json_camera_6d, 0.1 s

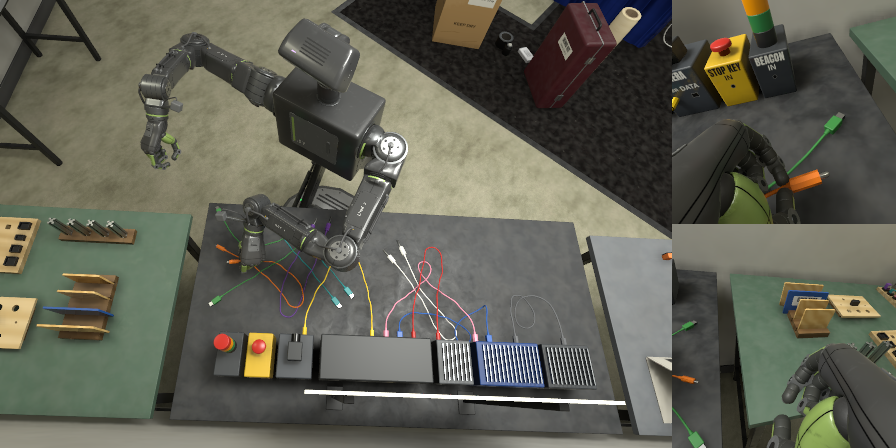R -501 -186 1172, 26 58 77, -57 74 -36, 4, tips 17 33 106, 18 61 108, 6 44 74, -10 40 66, -21 39 59. L -306 126 1233, -42 43 80, -21 -90 37, 0, tips 17 -36 106, 19 -52 108, 7 -43 66, -10 -40 59, -21 -40 53. Base. Camera 1258, 6 -40 -92
{"right": {"position": [-0.501, -0.186, 1.172], "rotation": [0.780, 0.348, -0.520, -0.571, 0.736, -0.364], "gripper": 0.004, "thumb": [0.017, 0.033, 0.106], "index": [0.018, 0.061, 0.108], "middle": [0.006, 0.044, 0.074], "ring": [-0.010, 0.040, 0.066], "little": [-0.021, 0.039, 0.059]}, "left": {"position": [-0.306, 0.126, 1.233], "rotation": [-0.883, 0.008, -0.470, -0.207, -0.904, 0.374], "gripper": 0.000, "thumb": [0.017, -0.036, 0.106], "index": [0.019, -0.052, 0.108], "middle": [0.007, -0.043, 0.066], "ring": [-0.010, -0.040, 0.059], "little": [-0.021, -0.040, 0.053]}, "base": [0.000, 0.000, 0.000]}

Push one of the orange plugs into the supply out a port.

{"right": {"position": [-0.501, -0.186, 1.172], "rotation": [0.781, 0.349, -0.518, -0.571, 0.735, -0.365], "gripper": 0.004, "thumb": [0.017, 0.033, 0.106], "index": [0.018, 0.061, 0.108], "middle": [0.006, 0.044, 0.074], "ring": [-0.010, 0.040, 0.065], "little": [-0.021, 0.039, 0.059]}, "left": {"position": [-0.257, 0.137, 1.208], "rotation": [-0.872, 0.052, -0.487, -0.258, -0.894, 0.367], "gripper": 0.000, "thumb": [0.018, -0.042, 0.104], "index": [0.020, -0.048, 0.105], "middle": [0.007, -0.044, 0.064], "ring": [-0.010, -0.041, 0.057], "little": [-0.021, -0.041, 0.052]}, "base": [0.000, 0.000, 0.000]}
